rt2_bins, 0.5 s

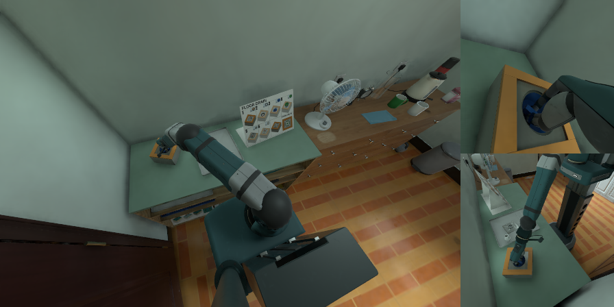R 699 347 863, 6 3 -100, 89 46 7, 0, tips 16 35 124, 16 56 126, 7 45 63. Base. Camera 5 148 1728, 50 -19 -85, -36 -93 0

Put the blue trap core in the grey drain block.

0 128 128 124 128 128 128 255 128 128 128 128 128 128 128 128 128 128 128 128
